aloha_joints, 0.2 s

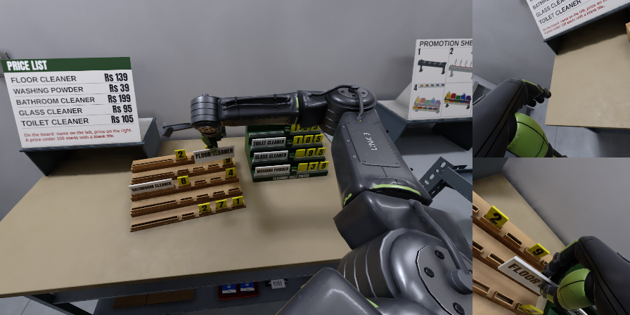R joints 101 50 -100 106 55 -88 78, 541 -282 183, -2 -17 -99, 91 -41 6, 1, tips 15 38 124, 24 53 126, 6 55 125, -10 41 57, -22 41 52. L joints 96 63 -60 115 79 -98 48, 450 276 336, 0 0 -100, -100 0 0, 96, tips 15 12 123, 21 -106 124, 4 -106 125, -13 -107 122, -28 -104 102. Torso joints 412. Base. Head -36 40. Camera 92 -49 571, 62 -45 -64, -59 -81 0
[1.682, 1.100, -1.045, 2.012, 1.376, -1.704, 0.838, 1.00, 0.015, 0.012, 0.123, 0.021, -0.106, 0.124, 0.004, -0.106, 0.125, -0.013, -0.107, 0.122, -0.028, -0.104, 0.102, 1.757, 0.870, -1.742, 1.844, 0.959, -1.530, 1.368, 0.01, 0.015, 0.038, 0.124, 0.024, 0.053, 0.126, 0.006, 0.055, 0.125, -0.010, 0.041, 0.057, -0.022, 0.041, 0.052, 0.412, 0.000, 0.000, 0.000, -0.625, 0.698]

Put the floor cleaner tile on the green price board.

[1.682, 1.098, -1.046, 2.011, 1.376, -1.705, 0.838, 1.00, 0.015, 0.012, 0.123, 0.021, -0.106, 0.124, 0.004, -0.106, 0.125, -0.013, -0.107, 0.122, -0.028, -0.104, 0.102, 1.794, 1.015, -1.748, 1.780, 0.975, -1.454, 1.205, 0.00, 0.016, 0.048, 0.121, 0.023, 0.048, 0.124, 0.006, 0.051, 0.123, -0.010, 0.042, 0.057, -0.021, 0.042, 0.051, 0.411, 0.000, 0.000, 0.000, -0.625, 0.698]
